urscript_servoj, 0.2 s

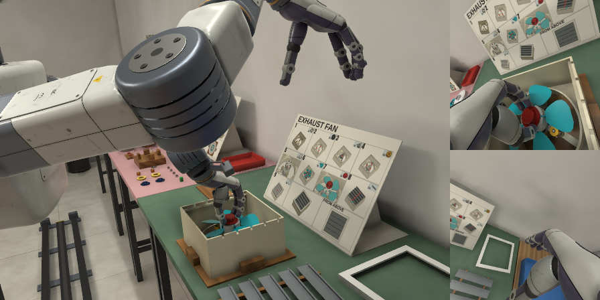R joints 100 29 -65 86 -114 99 -129, 623 -124 1260, 0 0 -100, 100 0 0, 96, tips 15 -12 123, 21 106 124, 4 106 125, -13 107 122, -28 104 102. L joints 73 31 -97 116 40 -104 125, 485 124 898, 1 0 -100, -77 -63 0, 33, tips 15 -23 124, 24 -71 125, 6 -71 125, -10 -40 66, -21 -39 60. Torso joints 731. Base. Camera 353 -762 1346, 14 95 -29, 98 -17 -8
servoj([1.7495, 0.5013, -1.1412, 1.5087, -1.9930, 1.7221, -2.2553]) # right
rq_move(0) # right
set_thumb([0.015, -0.012, 0.123]) # right
set_index([0.021, 0.106, 0.124]) # right
set_middle([0.004, 0.106, 0.125]) # right
set_ring([-0.013, 0.107, 0.122]) # right
set_little([-0.028, 0.104, 0.102]) # right
servoj([1.2815, 0.5477, -1.6997, 2.0258, 0.6932, -1.8144, 2.1796]) # left
rq_move(166) # left
set_thumb([0.015, -0.023, 0.124]) # left
set_index([0.024, -0.071, 0.125]) # left
set_middle([0.006, -0.071, 0.125]) # left
set_ring([-0.010, -0.040, 0.066]) # left
set_little([-0.021, -0.039, 0.060]) # left
set_torso([0.731])
set_base([0.000, 0.000, 0.0000])

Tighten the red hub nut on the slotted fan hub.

servoj([1.7487, 0.5024, -1.1408, 1.5085, -1.9928, 1.7210, -2.2562]) # right
servoj([1.2826, 0.5442, -1.7011, 2.0220, 0.6972, -1.8156, 2.1741]) # left
set_thumb([0.015, -0.022, 0.124]) # left
set_index([0.024, -0.072, 0.125]) # left
set_ring([-0.010, -0.040, 0.065]) # left
